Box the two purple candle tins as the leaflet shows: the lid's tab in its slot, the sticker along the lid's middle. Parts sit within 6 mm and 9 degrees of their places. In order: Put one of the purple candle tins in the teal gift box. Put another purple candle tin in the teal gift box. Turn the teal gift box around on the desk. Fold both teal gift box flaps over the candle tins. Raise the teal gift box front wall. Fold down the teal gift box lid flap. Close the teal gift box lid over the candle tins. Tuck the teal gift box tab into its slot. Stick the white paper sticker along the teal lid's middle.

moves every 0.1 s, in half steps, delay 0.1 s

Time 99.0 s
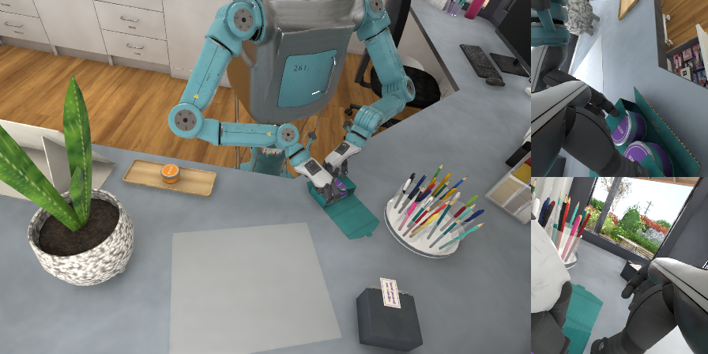C547 R572673390544589488546467418041t515503624i516574608m506544574e466634416 L581679417515596478585500553054t515501624i515406625m506456574e641637493

R579522430518490532500t501509499i501497499
R591530453512492534500t500503496i500499500
R596536470506494534500t500505490i500496500m500500501
R595540479503496533500t500509484
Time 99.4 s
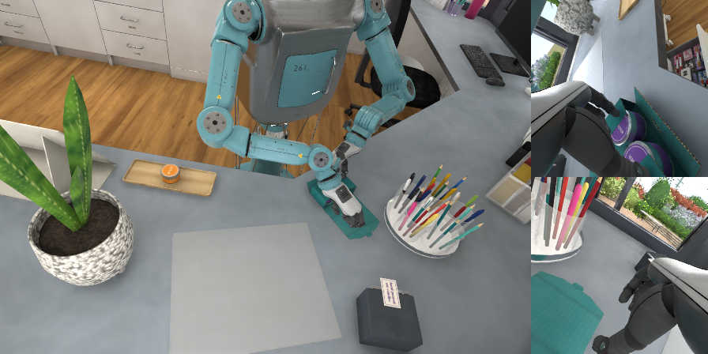C547 R587678375523597502557488419031t516509623i518566607m506544574e490627405 L581679417514596477585500553054t515501624i515406625m506456574e641637494

R591540483503496532500t501511487
R566544491501498523500t501510492i500499500
R539548501499498513500t501508497 Lt502496501
R517542504499500507500t501510499
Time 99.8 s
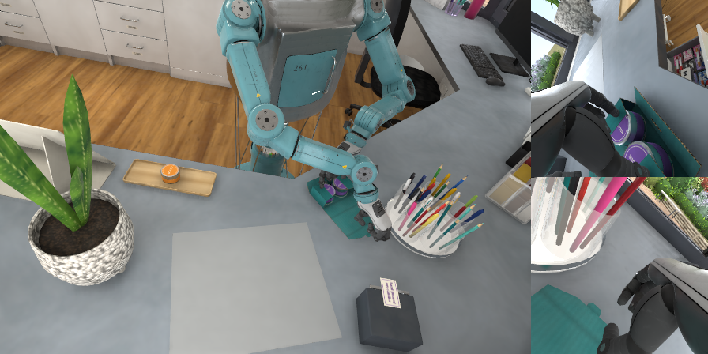C547 R604686372501600505561503421018t516520607i518562608m506543574e520623408 L581679417514596477585500553054t515501624i515406625m506456574e641637494

R509530505i501498499
R505518502499500503500t500506498i501492496m500500498 Lt502495501
Rt500499500i500499500m500501500
Rt500503500i499502501m500500501
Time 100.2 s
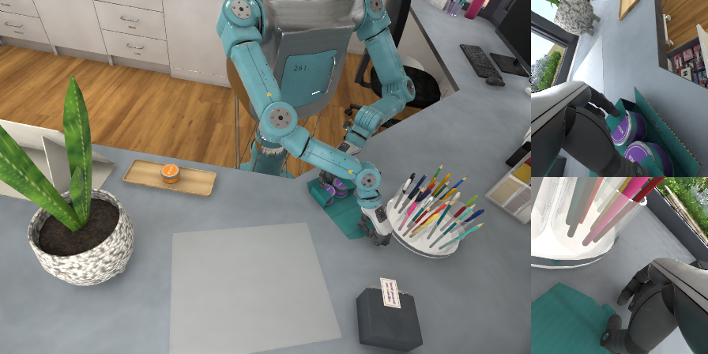C547 R607692373497600504561505421007t517530606i518559607m506543574e526624412 L581679417514596477585500553054t515501624i515406626m506456574e641637494

Rt501503499i500499500m500500499 Lt503495501
Rt501501500i500502500m500499500 Lt503494501
Rt500501501
Rt500500501m500500501
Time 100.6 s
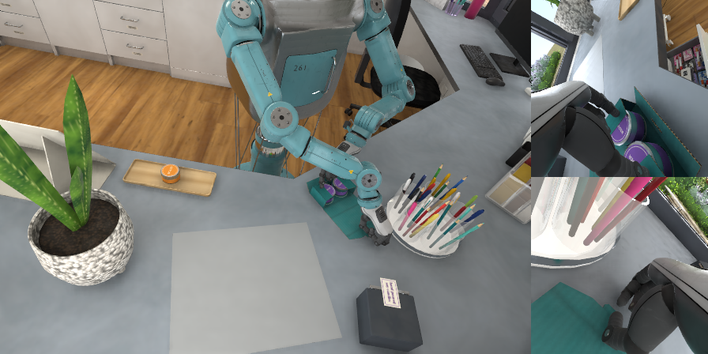C547 R607693373497600504561505421004t518532605i518559607m506543573e527624413 L581679417514596477585500553054t515501624i515406626m506456574e641637494

R502504499
Ri500500501
hold
hold
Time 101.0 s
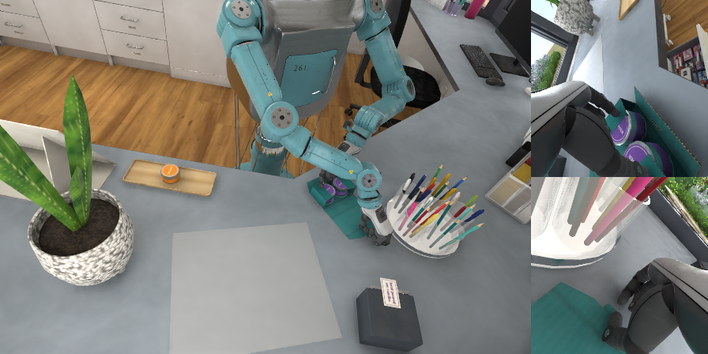C547 R607693373497600504561505421005t518532606i518562608m506543574e527624413 L581679417514596477585500553054t515500624i515406626m506456574e641637493

R499504498
R498510501
R499514503 Li501502500
R499514503
R498512505
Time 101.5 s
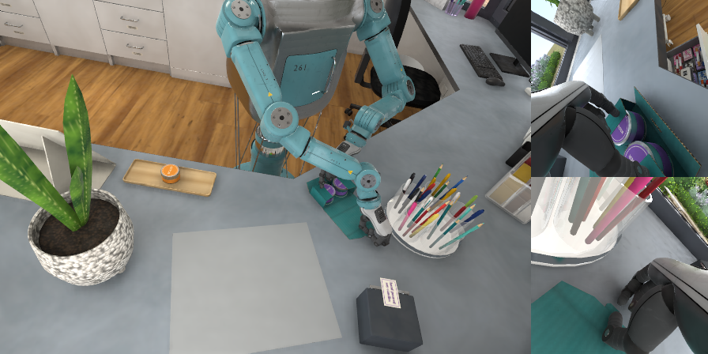C547 R607694373497600503561504421005t518532606i518561607m506543574e527624413 L581679417514596477585500553054t515500624i515406625m506456574e641637493

R495510509
R492510512
R491510515i499501501
R492510512
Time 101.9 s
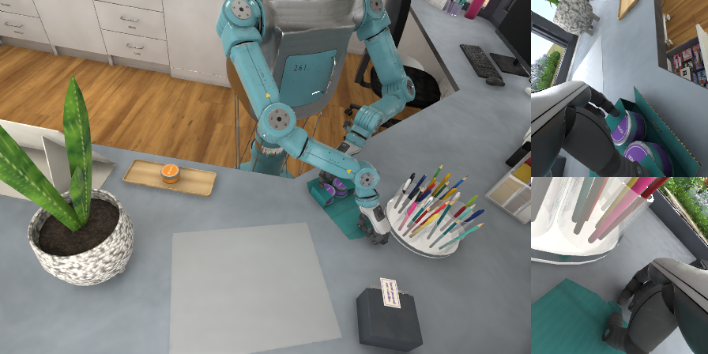C547 R606694375498600503561504421005t518532606i518561607m506543574e525625413 L581679417515596478585500553054t515500624i515405625m506456574e641637493

R494510507 Lt503494501i502503501
Ri500498500
hold
Ri500497500
R498504501497500497500t500498500i500499500
R495506504491500493500
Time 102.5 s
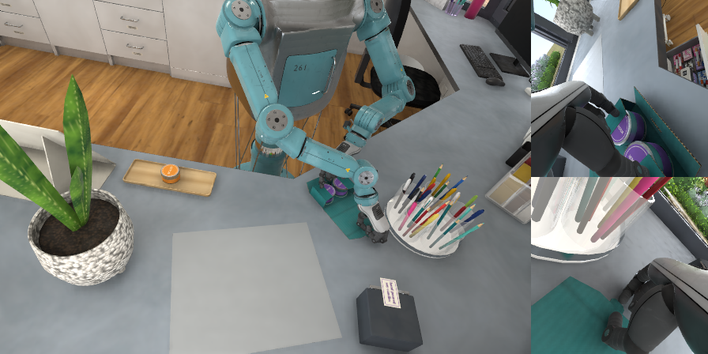C547 R606694376498600503561504421007t518532606i518564608m506543574e524626412 L581679417514596478585500553054t515500625i515406625m506456574e641637493

R492508508485500491500i500498500
R494506507484502487500
R495504504484502487500i500496499
R495504504487500490500t500499501i501495498
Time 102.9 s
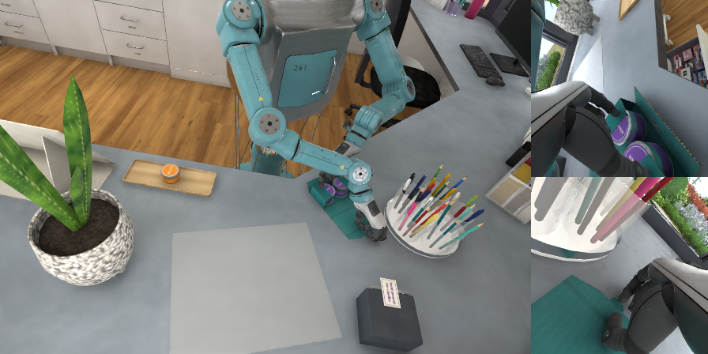C547 R605693376505600493560492421009t518531606i517566610m506543574e518629412 L581679417514596478585500553054t515500625i515406625m506456574e641637493

R496502506493500494500i501495497
R496504506499500498500
R495504509503500503500t500498501i501494496
R494504511509500507500i501493496
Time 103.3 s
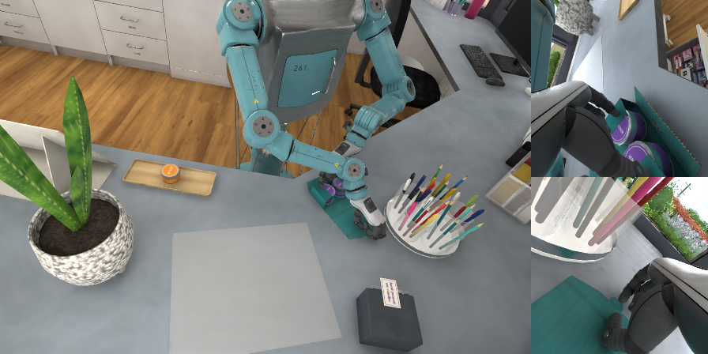C547 R605693376510599487560484421010t518531606i517567609m506543574e515631412 L581679417514596478585500553054t515500625i515406625m506456574e641637493

R492506512515500511500t500499500i501491496
R491510515522500515500t500501500i502490496
R493516514526500519500i501491498 Lt503495501
R498512505529500522500
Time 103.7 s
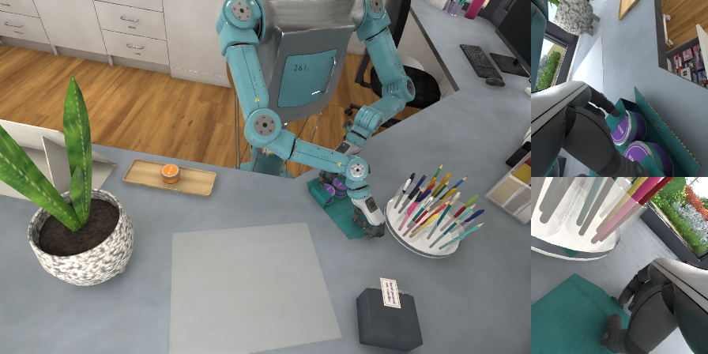C547 R603693379503600497560496420008t518529607i518561605m506543574e517629412 L581679417514596477585500553054t515500625i515406625m506456574e641637493

R499508503526500519500i500499501
R498508505519500514500i499501502
R497508503507500506500i499502502
R499506503494498496500i499502503
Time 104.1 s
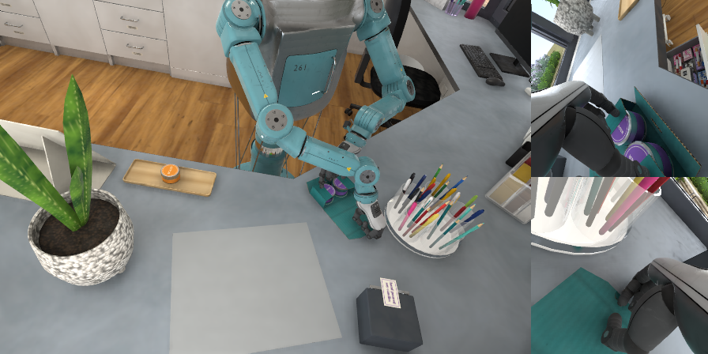C547 R603693380490599513559517421006t518531607i519559605m506543574e524625412 L581679417514596477585500553054t515500625i515406625m506456574e641637493

R498504501485498491500i499503503e473510492 Lt503495500
R500502500482500488500i499503503
R501494491491496493500i499504503 Lt503496500
R500482480506486504500
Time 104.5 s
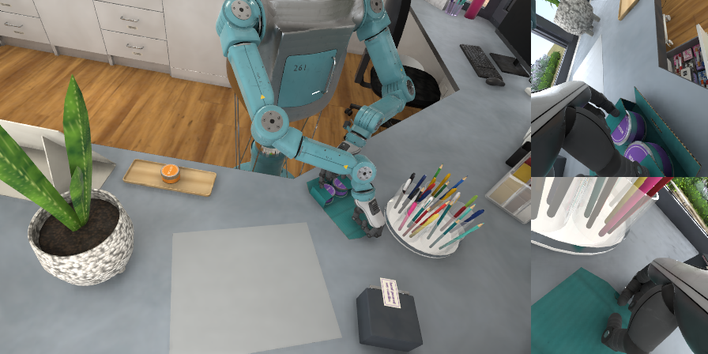C547 R603693380495600505560507421007t518531607i518561607m506543574e520627411 L581679417514596477585500553054t515500624i515406625m506456574e641637494

R495480467512484508500
R490490465i500501499 Li501502500
R484506472 Lt503495501
R488516483i500500499
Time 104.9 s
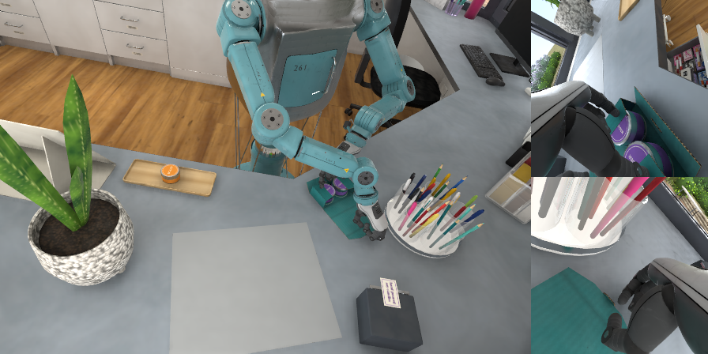C547 R601690375492599509567512426008t518531607i517564609m506543574e520623409 L581679417514596477585500553054t515501624i515406625m506456574e641637494

R497520493 Lt504494501
R501512497 Li501502501
hold
Lt504494501
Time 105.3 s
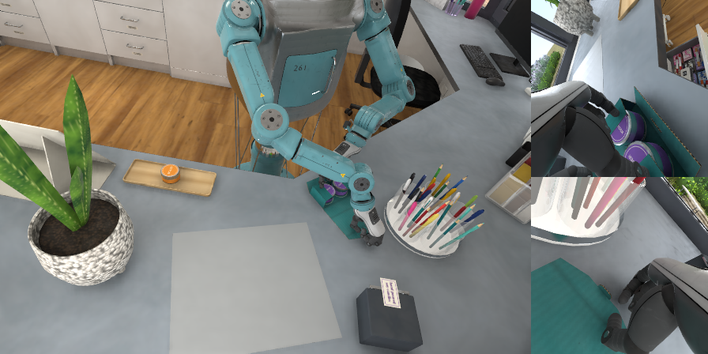C547 R600692373492599509567512426008t518530607i518564608m506543574e520624409 L581679417514596477585500553054t515500624i515405625m506456574e641637493

Li501503501
R500506500
R500510500 Lt504493502
R500512500
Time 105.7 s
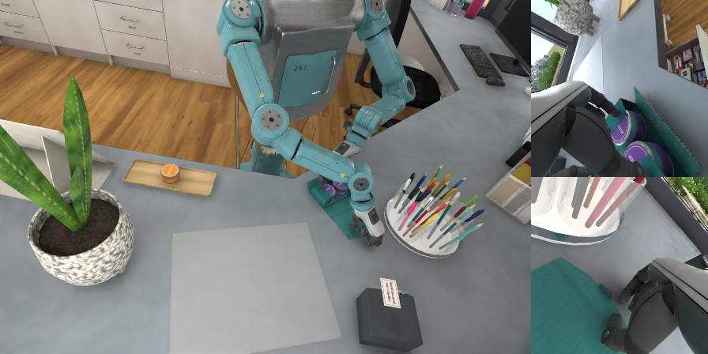C547 R600693373492599509567512426008t518530607i518564608m506543574e520624409 L581679417514596477585500553054t515500624i515406626m506456574e641637494

R500510500 Lt504493501
R497510503501498502500
R493508509
R492508512
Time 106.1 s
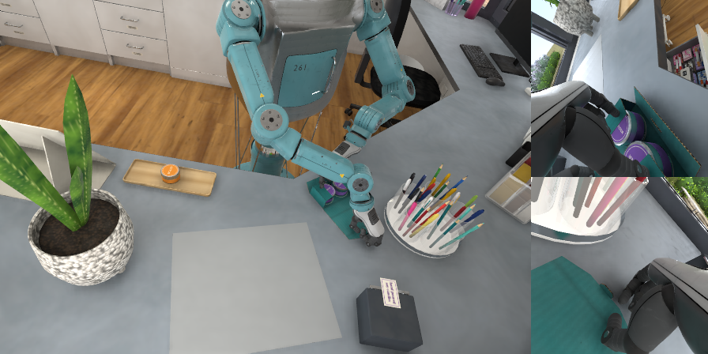C547 R600693373492599508567511427008t518530607i518563607m506543574e520624409 L581679417514596477585500553053t515500625i515406626m506456574e641637493

R491508510 Lt504494501
R493508509 Li501502500
hold
Ri500497500
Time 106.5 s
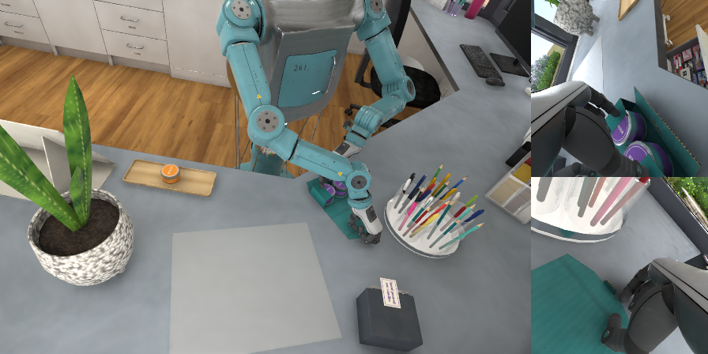C547 R599693375493599508567511427010t518530607i517566608m506543574e518625409 L581679417514596478585500553054t515500625i515406626m506456574e641637493

Lt504495500
Ri501496500
R498508501i501495500
R500504500
R500498500i501494499 Lt504496501
R498492501503500503500
R498484501508500508500
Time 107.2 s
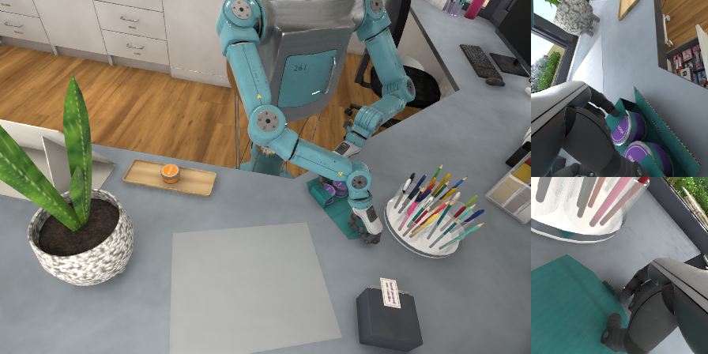C547 R599693374492599508567512427009t518530607i518565609m506543574e518625409 L581679417514596477585500553054t515500624i515406625m506456574e641637493

R499478503514500512500 Li501503500
R498472505518500516500i501494497
R496466510522500521500
R492464517525500524500i501493497
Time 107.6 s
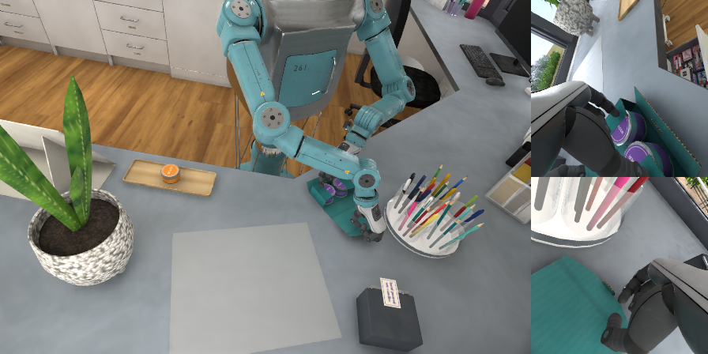C547 R598687375485598516566522428009t518531607i518565609m506543574e522621408 L581679417514596478585500553054t515501624i515406625m506456574e641637493

R488466523527500523500i501493497 Lt505495501i501502501
R494486511
R512518482500498500500i500498499
R521540463486500488500i499503501
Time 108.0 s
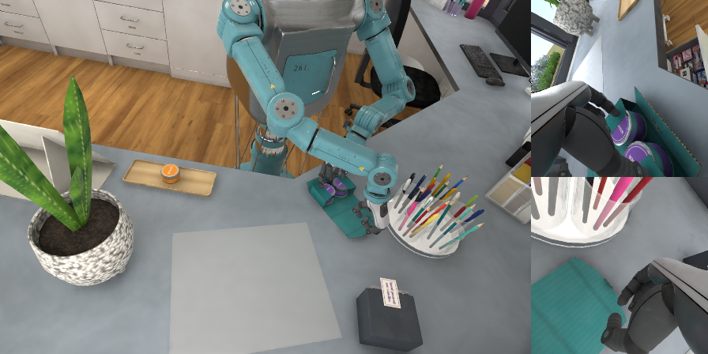C547 R596681378472591531561542433006t518531607i519559606m506543574e530615409 L581679417514596477585500553054t515500624i515406625m506456574e641637493

R518554471479500481500i499504502
R510554483479500481500
R504542494483500486500i500502501
R499526503490500491500i500501500
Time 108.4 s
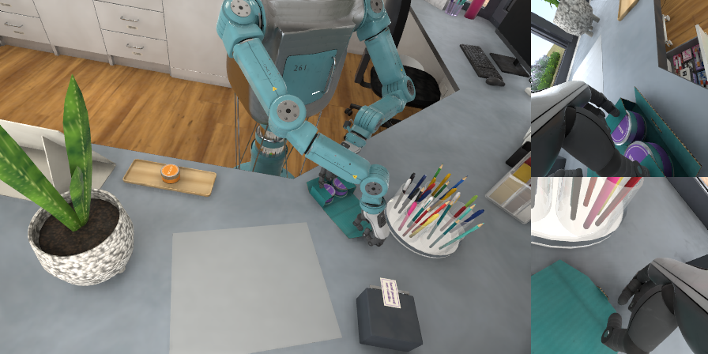C547 R600689372480596521564529429007t518531607i518562607m506543574e530619412 L581679417514596477585500553054t515500625i515406625m506456574e641637493

R493514509
R487510516506500504500
R486506523511500511500 Li500502501
R482502525514500513500 L503524503497500497500t504496500
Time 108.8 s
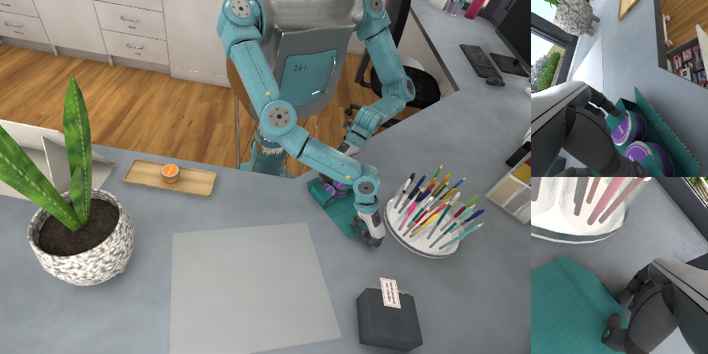C547 R599693374485598516566522428008t518531607i518563607m506543574e525622411 L581679417514596477585500553054t515500625i515406625m506456574e641637493

R484500524514500513500i500499501 L502524506485500489500
R483492522514500512500e499488492 L504526509475500482500
R485480522510500509500i501491499 L504526509470498480500t504496501
R487466521507498506500i502488497 L505526507470498480500
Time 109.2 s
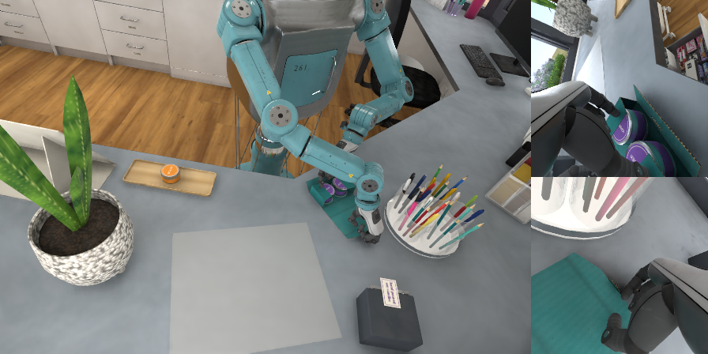C547 R597690377478595524563532430013t518530607i516573610m506543574e526620410 L581679418520592467585500552054t516501624i515405626m506456574e641639497

R485460526507498506500i502486497 L505528507471498482500t504495501i501503500
R483456527507500506500i502489497 L507526506471500482500
R481452528506500504500 L507526506471500482500
R478454531506500504500 L506526504471500482500
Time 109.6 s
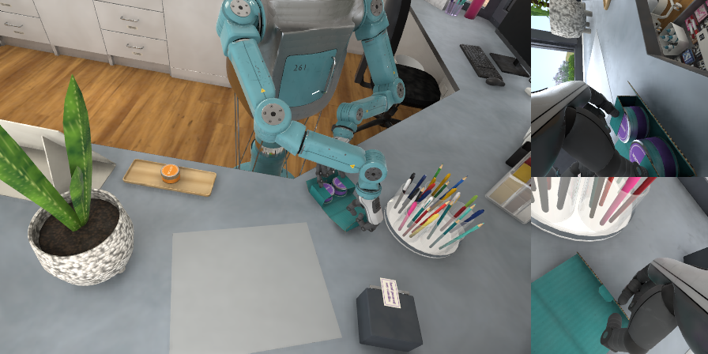C547 R593682382475593527562537431007t518531607i518561607m506543574e520618406 L580680419533579448585500553054t514500624i514405625m506456574e638644504

R476458536507500506500i500499499 L504524505472500481500t507496501
R476460541508498509500i500501500 L506524504472500481500
R475460543511498511500i499505501 L503524503471500482500i503503501
R474464546514500512500 L503522503477500486500
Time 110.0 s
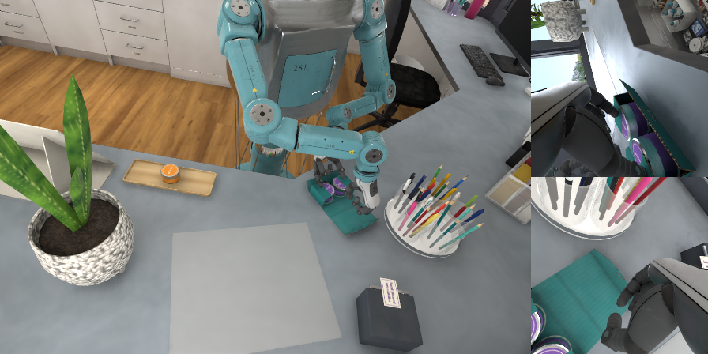C547 R588672390472591531561542433005t518531607i519558606m506543574e514617403 L580681419543560433585500553053t513499624i514405625m506456574e633650513

R470472547517500514500i499504501 L504518500490500491500
R472480551518500516500e498492494 Li504503501
R473486555518500516500 Lt508498501
R476494556518500516500 Lt508498501
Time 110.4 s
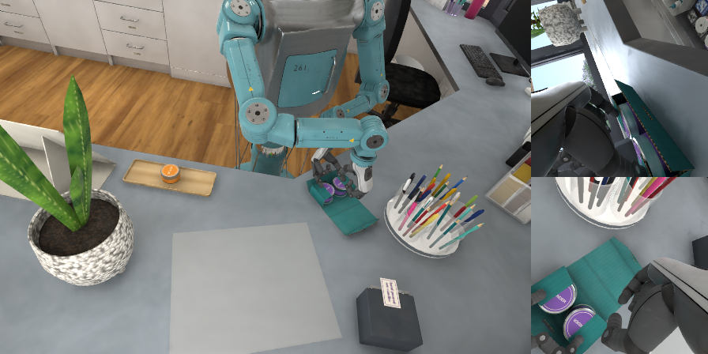C547 R581665401463584540557554438008t518531607i518563607m506543574e512616401 L580681419546549426585500553052t513498625i514406625m506456574e630652517

R478504555517500514500 Li505503500
R485510548514500512500 Lt509499500
R495512535509500507500
R500512522506500504500 Lt509500500
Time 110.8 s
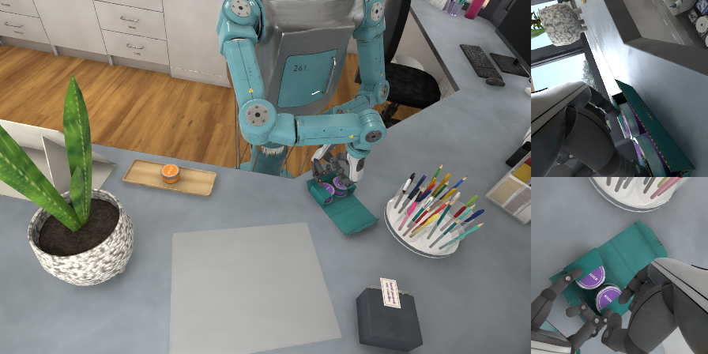C547 R576664412456576548551565444008t518531607i518564607m506543574e512618402 L580681419546549426585500553052t513498625i514406625m506456574e630652517

Li504503501
hold
Lt509500500i505503502
hold
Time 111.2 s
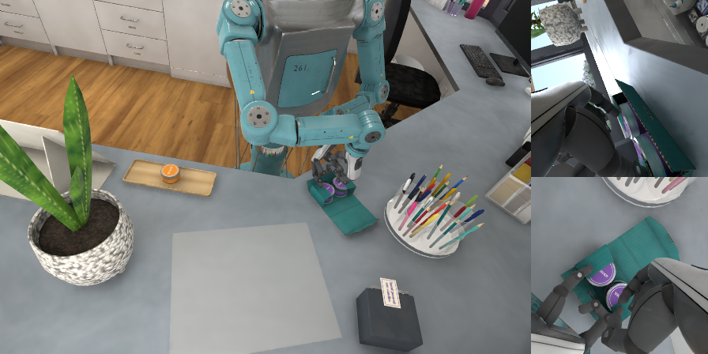C547 R576666416454573550549568446008t518531607i518564607m506543574e513619403 L580681419546549426585500553053t514499625i515406625m506456574e630652517

hold
R508500479494502496500
R519500457490502491500 Lt509500500
R526506434483504486500
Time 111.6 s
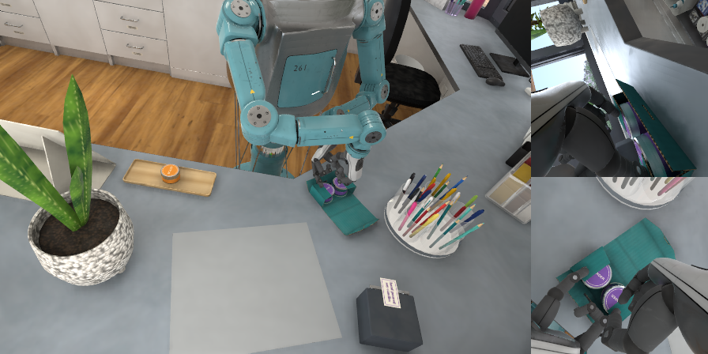C547 R577666413456575549550566444008t518531607i518564607m506543574e513619403 L580681419546549426585500553053t514499624i515406626m506456574e630652517

R532512421480504483500
R537514414480504483500
R546514413482502484500
R546518415482500484500
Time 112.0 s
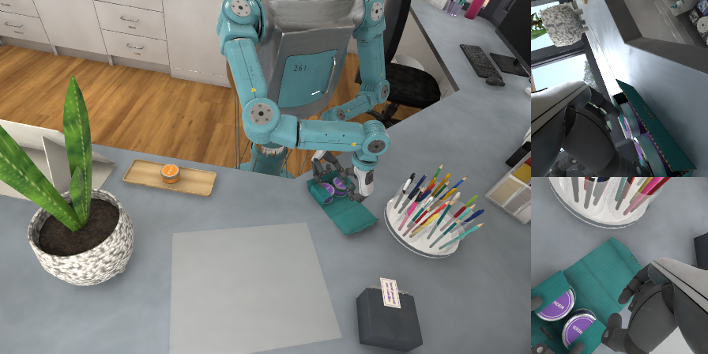C547 R585668396467586539556551435008t518531607i518564607m506543574e514616402 L580681419546549426585500553053t514499624i515406626m506456574e630652517

R542524419483500486500 Lt509500501
R538538425483500486500
R535550433484500487500
R523560453487500490500e527508517 L504518500504498500500t510500500i504502500
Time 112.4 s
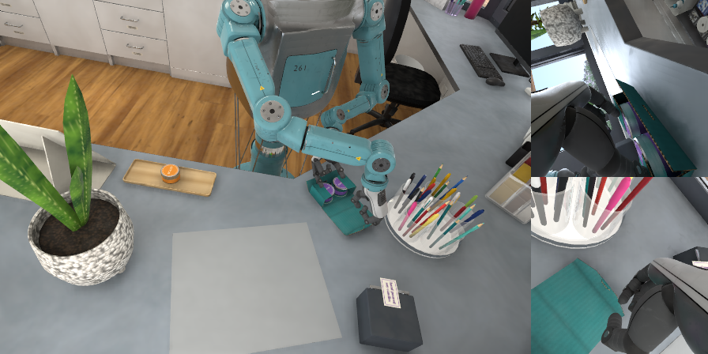C547 R594675379476593529560538430008t518531607i518564607m506543574e521615404 L580680419546549426585500553053t514500625i515406626m506456574e630652517

R513562475491500493500
R506558489493500494500
R503552497494500496500
R504538500497500497500 Li504501501
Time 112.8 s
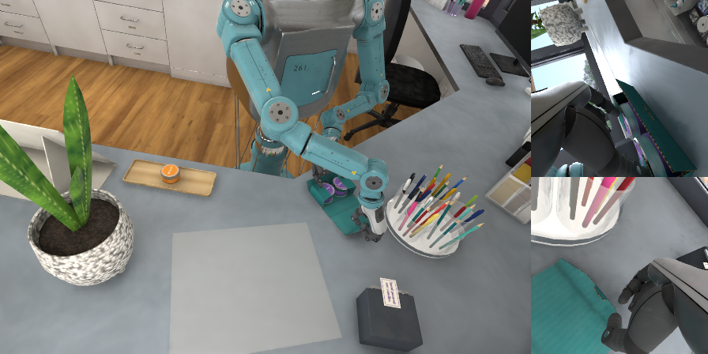C547 R597687374480595524562531428008t518531607i518564607m506543574e526618408 L580681419546549426585500553053t514500624i515406625m506456574e630652517

R502526499 L505518502t510500500
R501514497499500498500
hold
Lt510501500
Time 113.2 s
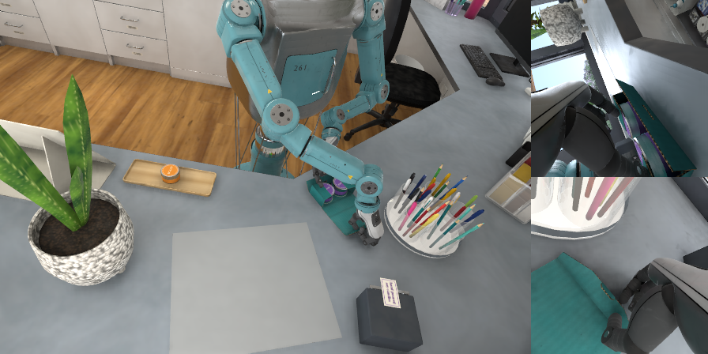C547 R597691374481596522562529427008t518531607i518564607m506543574e527620410 L580681419546549426585500553053t514500624i515406625m506456574e630652517

hold
R500502500 Lt511501500
R498504505497500497500
R494508511494500496500 Li503501500
R490508513
R491504515500500500500 Li503501501
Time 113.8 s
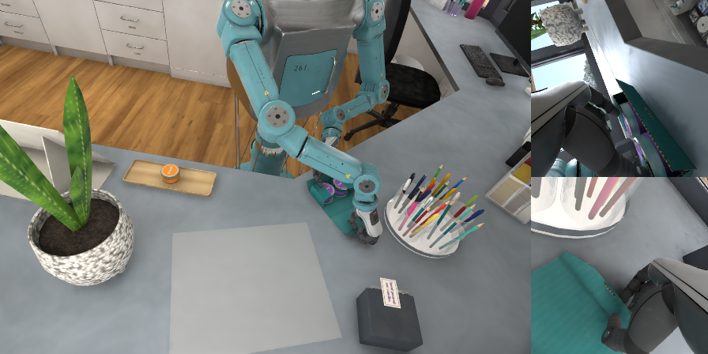C547 R596692376483596520562526427008t518531607i518564607m506543574e523622409 L580681419546549426585500553054t514500624i515406625m506456574e630652517

R491502515503500503500
R494500511
R495502509505500502500
R496502506506500504500i500499500
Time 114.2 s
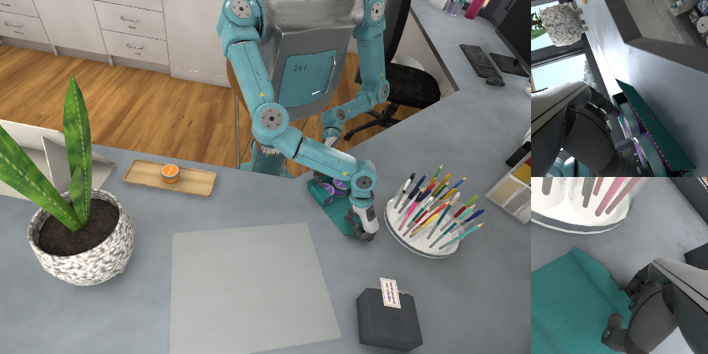C547 R595692378482596520562527427008t518531607i518565608m506543574e520623408 L580681419546549426585500553054t514500624i515406626m506456574e630652517

R497498503507500506500 Lt512500500
R499492503507500506500i500498500 Lt512500501
R499482503507500506500 Li504501500
R498474505507500506500i500497500
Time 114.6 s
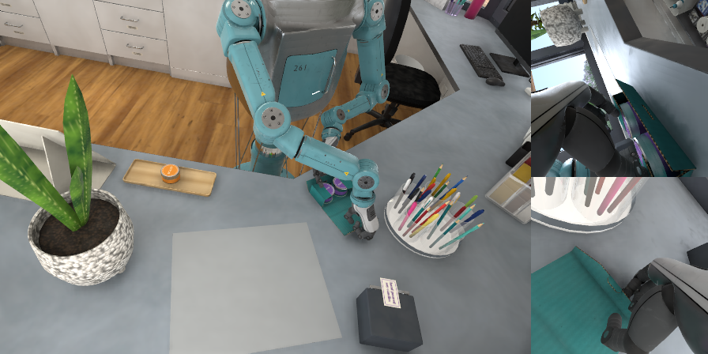C547 R594691379479595524561532428009t518530607i517565608m506543574e521622408 L580681419546549426585500553054t514500624i515406626m506456574e630652517

R498470505506500504500
R496472506503500503500i501497499
R496484506
Ri501497499 Lt513499499
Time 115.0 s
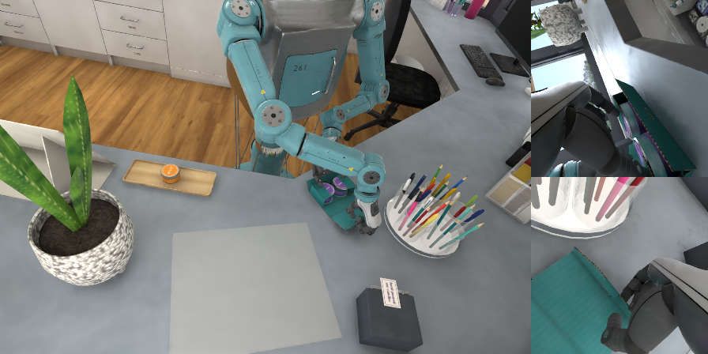C547 R593684380477593528560536429009t518530607i517565609m506543574e521619407 L580681419546549426585500553054t514501625i515406625m506456574e630652517

R500502500i500497499
R500502500
R500500500i500497499 Lt513500500
R497492503
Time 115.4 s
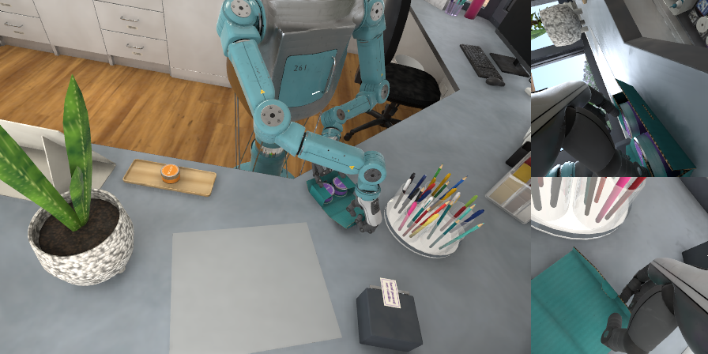C547 R593683381476593528560537429008t518531607i518564608m506543574e521619407 L580681419546549426585500553054t514501624i515405625m506456574e630652517

R496484506501500502500
R494478511e489488489
R493476514503500501500
R490478517 Lt514499500
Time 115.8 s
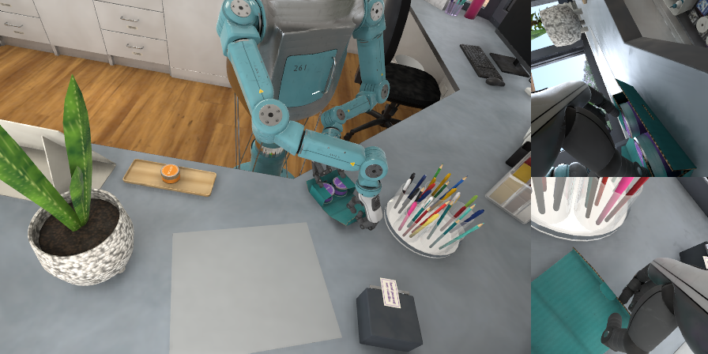C547 R592680382476593528560537429008t518531607i518563607m506543574e519618405 L580681419546549426585500553055t514501624i515406625m506456574e630652517

R489478520503500503500
R486470528506500504500
R481460536507498506500i500499500
R475458543509498507500 Li503502501
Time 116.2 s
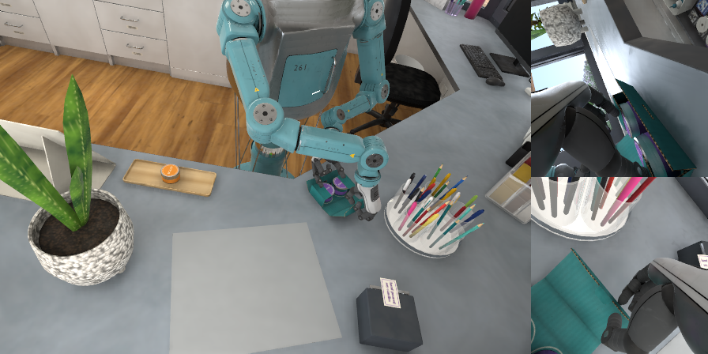C547 R590674387474592530559540430007t518531607i518562607m506543574e516617403 L580681419546549426585500553055t515501624i515406625m506456574e630652517

R475460548511500511500
R472468551514500513500i500500501
R471476549517500514500
R478488531i500501500
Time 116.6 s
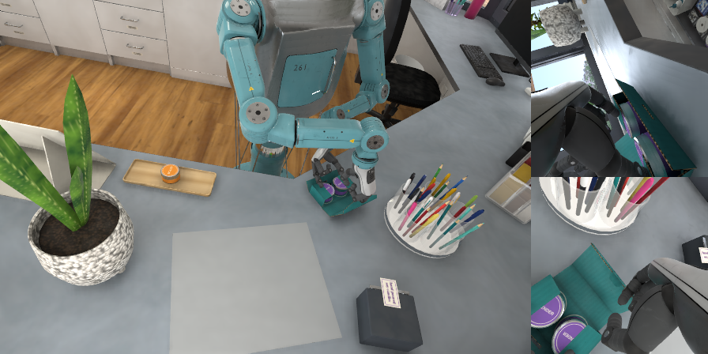C547 R584665397468587537557548433007t518531607i518562608m506543574e512616401 L580681419546549426585500553055t515501624i515406625m506456574e630652517

R493496509506500504500 Lt514498501
Lt515498501
Ri500501500 Lt515498500
hold
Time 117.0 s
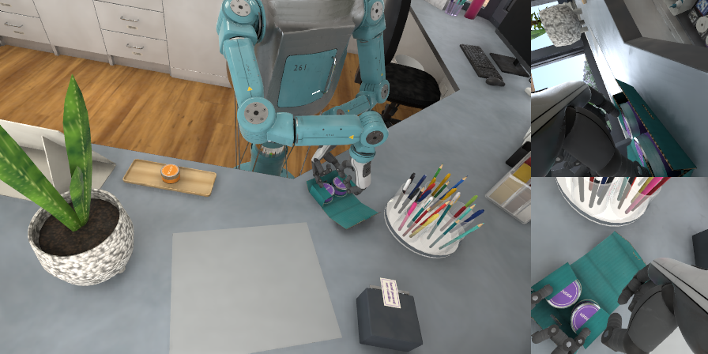C547 R581663402465584541554554436008t518531607i518563608m506543574e512616401 L580680419546549426585500553055t515501625i515406626m506456574e630652517

hold
hold
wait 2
R516498480497500497500t499494500i499505500
R532496463493500494500t499489500i499511500
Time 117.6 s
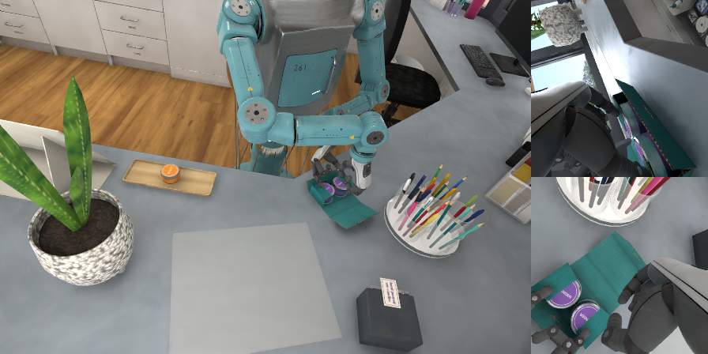C547 R581663401465584541555554436008t518530607i518564608m506543574e512616401 L580680419546549426585500553055t515501624i515406626m506456574e630652517

R547494443490500491500t498485503i498515502
R555496431487500490500t497486509i498517510e542472502
R557502424484500487500t498486514i498514516
R555510420483500486500t502482513i500515513 Lt515498500
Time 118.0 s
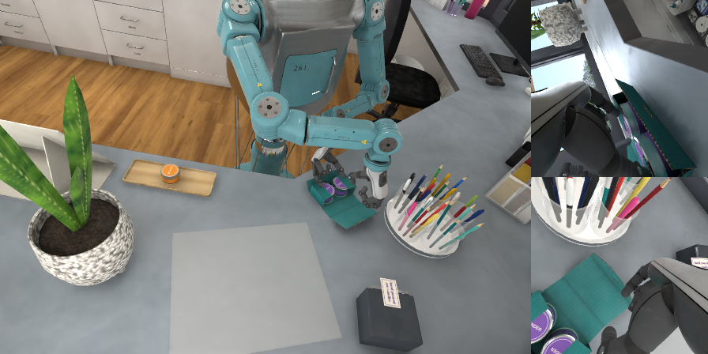C547 R592662389470589535558546432035t515513613i515583615m506543574e519612402 L580680419546549426585500553055t515501624i515406626m506456574e630652517

R552516419482500484500t502486508
R551524420480500483500t500491503i500507502
R543538427474500481500t500497501
R534552438474500479500i500501500 Li503502500
